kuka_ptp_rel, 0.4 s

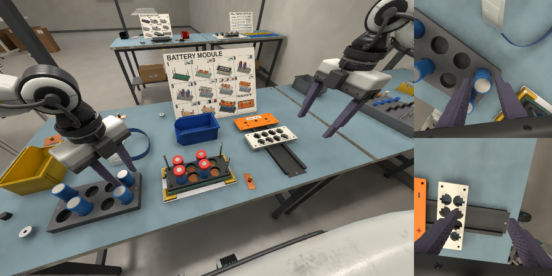R joints 122 80 -102 104 -80 108 -65, 379 -443 150, 0 0 -100, -100 0 0, 92. L joints 113 39 -109 112 -75 80 -67, 411 150 67, 0 0 -100, 70 -71 0, 43. Torso joints 305. Base. Camera 148 -23 426, 68 -20 -71, -28 -96 0

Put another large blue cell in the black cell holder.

L: PTP_REL {A1 0.09, A2 0.02, A3 0.07, A4 0.00, A5 0.10, A6 0.10, A7 -0.01}
L: GRIP(21.1)
